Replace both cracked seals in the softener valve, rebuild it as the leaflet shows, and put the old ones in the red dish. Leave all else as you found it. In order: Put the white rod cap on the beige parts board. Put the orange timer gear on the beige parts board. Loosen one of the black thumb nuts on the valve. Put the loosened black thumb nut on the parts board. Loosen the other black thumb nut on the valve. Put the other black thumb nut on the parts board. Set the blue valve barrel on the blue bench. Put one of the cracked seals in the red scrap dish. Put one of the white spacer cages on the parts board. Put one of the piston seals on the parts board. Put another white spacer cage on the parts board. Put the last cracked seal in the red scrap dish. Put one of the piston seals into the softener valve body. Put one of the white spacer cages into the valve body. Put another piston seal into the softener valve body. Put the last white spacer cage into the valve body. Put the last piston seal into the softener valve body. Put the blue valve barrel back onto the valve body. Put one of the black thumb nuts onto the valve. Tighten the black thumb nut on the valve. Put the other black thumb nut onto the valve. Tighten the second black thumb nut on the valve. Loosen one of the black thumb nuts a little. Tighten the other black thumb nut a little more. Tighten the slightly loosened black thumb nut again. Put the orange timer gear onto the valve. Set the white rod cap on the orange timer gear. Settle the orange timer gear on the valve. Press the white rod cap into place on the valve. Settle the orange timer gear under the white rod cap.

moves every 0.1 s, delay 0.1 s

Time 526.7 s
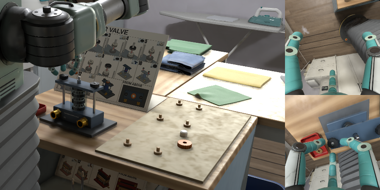C519 R443600587501600500519500402041t500472646i525514647m476515647e496533541 L348564556500600500599500485142t500582647i571459647m429459647e285525534

R501507499500501501500t500504499i494496498m506496498
R501508499t500499500i499500500m500499500
R502507499t500500501m499500500
R502504499t500499501
hold
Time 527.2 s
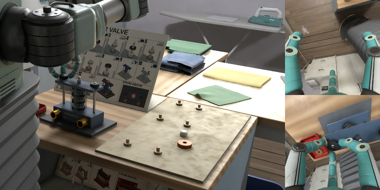C519 R443603587500600500519500402037t500472647i523513646m477513646e496536541 L348564556500600500599500485142t500582647i571459647m429459647e285525534

hold
hold
Rt500505500i497498500m503499500
R501499497i496497500m504498500
Rt500506500
Rt500506500i496497500m504498500
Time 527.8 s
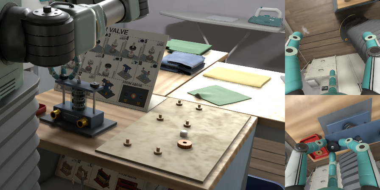C519 R443604587500600500519500402031t500477647i520512647m479512646e496536541 L348564556500600500599500485142t500582647i571459647m429459647e285525534

Rt500501499i496498500m504498500
Rt500500499i496498500m504498500
Rt500506498i496498498m503498498
Rt500515494i486492492m513492493
R500499499500504501500t500522490i477487486m522487487
R500498499500508501500t500524488i475485483m525486484
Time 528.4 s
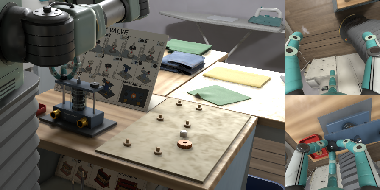C519 R443604587500600500518500402024t500479647i517510646m483510646e496536541 L348564556500600500599500485142t500582647i571459647m429459647e285525534

R500498499500513500500
R500498498500516500500m523484485
R500498498500518500500t500522489
R500498498500519500500
R500498498500519500500t500520490i475489486m518483487
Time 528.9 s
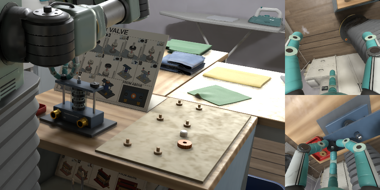C519 R443604587499600500496500400023t500481646i518508646m486512646e496537541 L348564556500600500599500485142t500582647i571459647m429459647e285525534

R501498498500519500500t500522489i473489484m520481485
R501498498500519500500
R501498498500519500500
R501498498500519500500m520480485
R501498498500518500500i472490484
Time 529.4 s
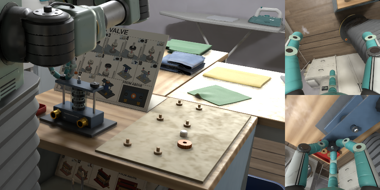C519 R443604587500600500467500405023t500480646i518508646m485512646e497538541 L348564556500600500599500485142t500582647i571459647m429459647e285525534

R501498498500518500500
R500498498500518500500
R500498498500515500500m520480484
R500498498500511500500
R500498498500507501500
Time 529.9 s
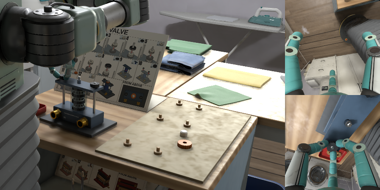C519 R443604587500600500444500417022t500480647i517508646m485511646e497539541 L348564556500600500599500485142t500582647i571459647m429459647e285525534

R500498498500506501500
R500498498500506500500i473490484m520479484
R500498498500507500500
R500498499500507500500
R500498499500507500500
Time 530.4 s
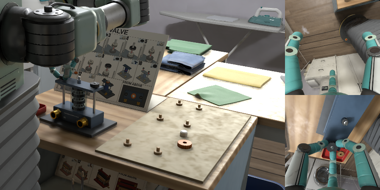C519 R443604587500600500436500423022t500480647i517508646m484511646e497540541 L348564556500600500599500485142t500582647i571459647m429459647e285525534

R500498499500506500500
R500498499500506500500i473491484m519478484
R500498499500506500500
R500498499500507500500
R500498499500507500500
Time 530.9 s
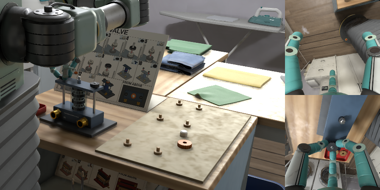C519 R443604587500600500429500429023t500480647i517508646m484510646e497540541 L348564556500600500599500485142t500582647i571459647m429459647e285525534

R501498499500507500500
R501498498500507500500
R501498498500507500500
R501498498500507501500
R501498499500506501500
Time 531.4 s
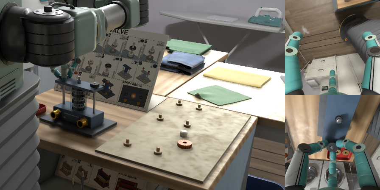C519 R443604587500600500423500436023t500480647i517508646m484511646e497540541 L348564556500600500599500485142t500582647i571459647m429459647e285525534

R501498499500506500500i473491484m519477483
R501499498500500500500
hold
hold
hold
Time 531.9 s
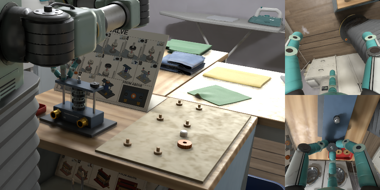C519 R443604587499600500421500439023t500480647i516509646m483510646e497541541 L348564556500600500599500485142t500582647i571459647m429459647e285525534

hold
Rt501521489i476490485m521479483
Rt500510496i488496494m511490494
Rt500499500i500500501m500500501
Rt500498500i501501500m499500500
Rt500498500i502502500m497500500
Rt500497499i502502499m497501499
Rt500494500i506504500m494503500
Rm494503500
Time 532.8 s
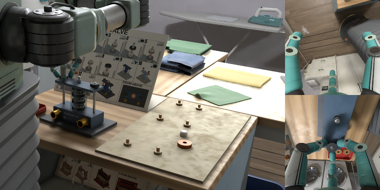C519 R443604587499600500421499439033t500475647i520511646m479513646e497541541 L348564556500600500599500485142t500582647i571459647m429459647e285525534

Rt500497500m496502500
hold
Ri501501500
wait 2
R500489499500501500500
R500479498500502500500
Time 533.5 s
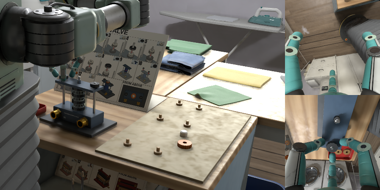C519 R443603587499600500420499439041t500472647i524514646m475515646e497541541 L348564556500600500599500485142t500582647i571459647m429459647e285525534

R504468497500504500500
R510466494500505500500t500499500i501500500
R521473488500507500500
R531484482500509500500t500498500i501501500m499500500
R539494478500511500500t500499500i501501500
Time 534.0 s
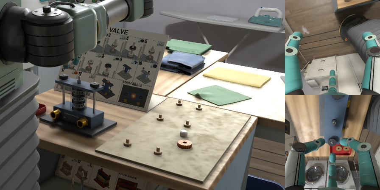C519 R449592584500600500415500447042t500471647i525514646m475515646e503533537 L348564556500600500599500485142t500582647i571459647m429459647e285525534

R543499477500511500500t500498500i502501500m498501500
R544501477500511500500t500499500
R545500477500511500500t500499500
R544501477500511500500t500499500
R544501476499510499500i501501500m499501500
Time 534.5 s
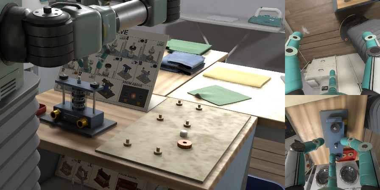C519 R469592575499600501407500462046t500469647i527515647m473515646e520534525 L348564556500600500599500485142t500582647i571459647m429459647e285525534

R543501476499510499500t500499500
R543501475500510500500t500498500i501501500m499501500
R543502476500511500500
R543505477500510500500i501501500m499501500
R542509477500508500500
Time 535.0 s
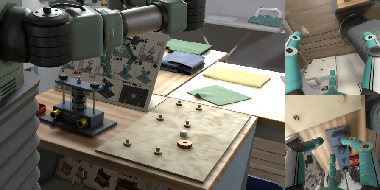C519 R489593566500600500402500478050t500467647i528517647m472517646e533536510 L348564556500600500599500485142t500582647i571459647m429459647e285525534

R541513477500506500500i501500500
R540516478500505500500i501500500m499500500
R541518479499505500500t500499500
R541519478499505500500m499500500
R541519477500505499500t500499500i501501500
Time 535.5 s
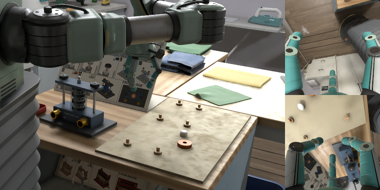C519 R508601557499600500401499486052t500466647i529517647m471517646e542541495 L349564556500600500599500485142t500582647i571459647m429459647e285525534

R541518477500505499500
R541518478500505499500t500499500m499501500
R540518479500505500500
R539520479500505500500t500499500i501500500m499501500
R539519480500505500500
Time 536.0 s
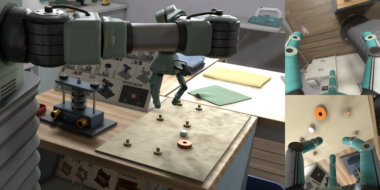C519 R527610549499600500400499494054t500465647i530518647m470518647e547545481 L349564556500600500599500485142t500582647i571459647m429459647e285525534

R539520481500505500500
R533523483500505499500
R526528487
R515532491501502499500
R507533496
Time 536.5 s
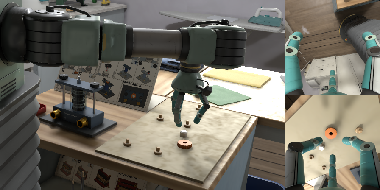C519 R542622543500600500400500500055t500464647i531518647m469518647e548549474 L349564556500600500599500485142t500582647i571459647m429459647e285525534

R501528498
R499520499500500500500
R498510499
hold
hold
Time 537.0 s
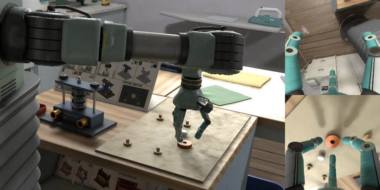C519 R542631543500600500400500501055t500464647i531518647m469518647e548552475 L349564556500600500599500485142t500582647i571459647m429459647e285525534

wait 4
R499498500
hold
hold
R498502499
R498506499
R498511500
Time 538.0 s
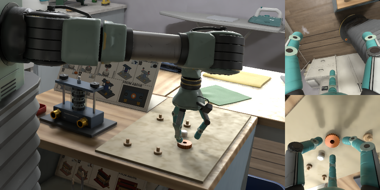C519 R542632543500600500400500501055t500464647i531518647m469518647e548552475 L349564556500600500599500485142t500582647i571459647m429459647e285525534

R499514500e499502508
R499512500
R499508500
R499502500500499499500
R499500499
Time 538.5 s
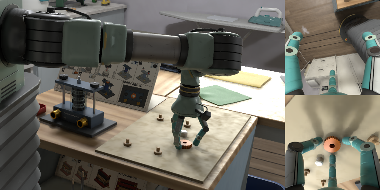C519 R542637543500600500400500500055t500464647i531518647m469518647e547553477 L349564556500600500599500485142t500582647i571459647m429459647e285525534

hold
hold
Rt500505500i495498500m504497500
hold
Rt500505500i495497500m504498500
Rt500505500i496497500m504498500
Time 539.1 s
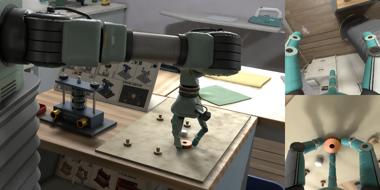C519 R542637543500600500400500500047t500469647i527516647m472516647e547553477 L349564556500600500599500485142t500582647i571459647m429459647e285525534

Rt500505500i496497500m504498500
Rt500501500i499500500m504498500
Rm504498500
Rt500499499m504498500
Rm501499500
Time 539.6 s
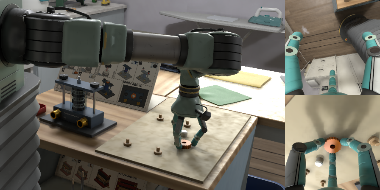C519 R542637543500600500400500500041t500471647i525515647m478513647e547553477 L349564556500600500599500485142t500582647i571459647m429459647e285525534

Rt500507498i493495497m505497498
Rt500512497i486491495m512493495
Rt500515495i482489492m516491492
R499493499m516491492
R498484499
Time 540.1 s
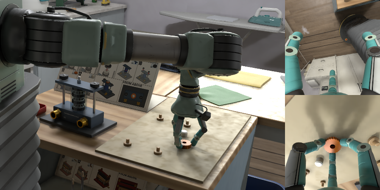C519 R542637543500600500400500500037t500473646i524515646m479512646e547553477 L349564556500600500599500485142t500582647i571459647m429459647e285525534

R496472500
R492463501
R484460505
R474463510
R466468515
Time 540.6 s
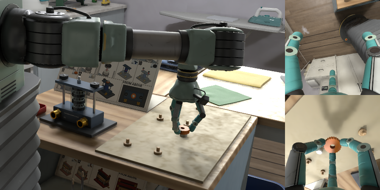C519 R537623545501600500400501500037t500473646i524515646m480512646e548549476 L349564556500600500599500485142t500582647i571459647m429459647e285525534

R460471518
R458472519
R458472520
R459472519
R459471520
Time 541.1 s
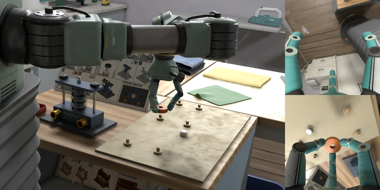C519 R519610553501600500400501500037t500473646i524515646m480512646e545545487 L349564556500600500599500485142t500582647i571459647m429459647e285525534

R459472519
R459472519
R459474519500500501500
R460475519
R460477519e482486534
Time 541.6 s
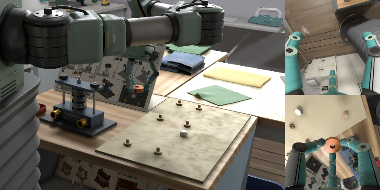C519 R500599561500600500400500500037t500473646i524515646m480512646e538540502 L349564556500600500599500485142t500582647i571459647m429459647e285525534

R459479518m514492494
R457482518
R456487519
R455491520
R454496520
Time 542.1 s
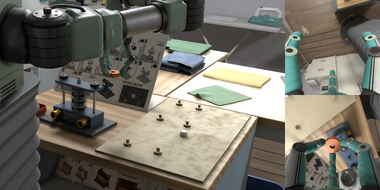C519 R480592569500600500400500500037t500473646i523515646m479512646e527535517 L348564556500600500599500485142t500582647i571459647m429459647e285525534

R453499520
R453499520
R457500519
R464503516
R476508511
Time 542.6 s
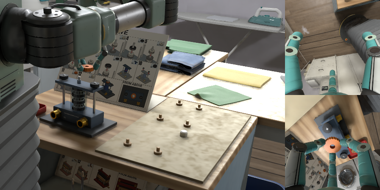C519 R460592577500600499400500500037t500473646i523515646m479512646e513536531 L348564556500600500599500485142t500582647i571459647m429459647e285525534

R488512505
R497512501
hold
R501502498
hold
